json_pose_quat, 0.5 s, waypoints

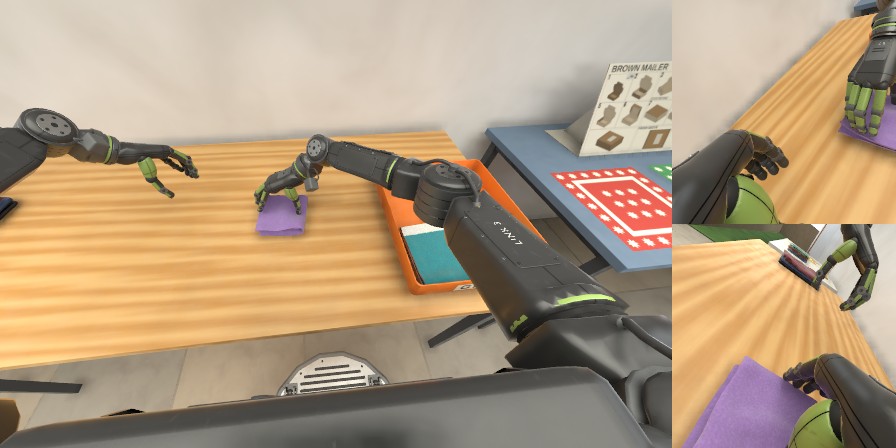R 549 120 36, -7 16 -98, 10 98 16, 95, tips 15 -8 124, 21 102 125, 4 102 125, -13 102 121, -28 100 105. L 572 355 133, -8 -23 -97, -85 52 -5, 62, tips 15 -9 125, 21 -85 126, 4 -85 125, -13 -86 122, -27 -84 110. Base. Head -5 52. Camera 98 -4 526, 61 -6 -79, -9 -100 0
{"right": {"position": [0.549, 0.120, 0.036], "rotation": [0.037, -0.048, -0.995, -0.080], "gripper": 0.095, "thumb": [0.015, -0.008, 0.124], "index": [0.021, 0.102, 0.125], "middle": [0.004, 0.102, 0.125], "ring": [-0.013, 0.102, 0.121], "little": [-0.028, 0.100, 0.105]}, "left": {"position": [0.572, 0.355, 0.133], "rotation": [0.090, 0.485, -0.866, 0.080], "gripper": 0.062, "thumb": [0.015, -0.009, 0.125], "index": [0.021, -0.085, 0.126], "middle": [0.004, -0.085, 0.125], "ring": [-0.013, -0.086, 0.122], "little": [-0.027, -0.084, 0.110]}, "base": [0.000, 0.000, 0.000], "head": [-0.089, 0.906]}

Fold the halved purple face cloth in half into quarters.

{"right": {"position": [0.549, 0.115, 0.072], "rotation": [0.037, -0.048, -0.995, -0.083], "gripper": 0.091, "thumb": [0.015, -0.006, 0.124], "index": [0.021, 0.100, 0.125], "middle": [0.004, 0.100, 0.125], "ring": [-0.013, 0.101, 0.121], "little": [-0.028, 0.101, 0.104]}, "left": {"thumb": [0.015, -0.008, 0.125], "index": [0.021, -0.086, 0.126], "little": [-0.027, -0.088, 0.109]}}
